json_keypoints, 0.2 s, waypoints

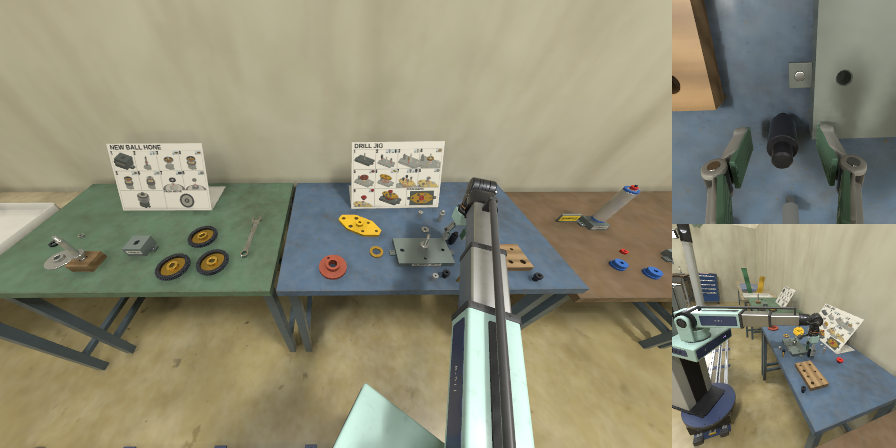R 781 160 48, 0 0 -100, -57 82 0, 58. Base. Camera 22 216 716, 58 40 -71, 56 -83 0
{"arm": {"points": [780.8, 160.1, 168.5, 803.0, 128.4, 48.4, 758.5, 192.0, 48.5]}, "base": [0.0, 0.0, 0.000]}

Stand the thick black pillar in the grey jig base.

{"arm": {"points": [781.6, 160.7, 164.5, 803.8, 129.0, 44.5, 759.3, 192.6, 44.5]}}
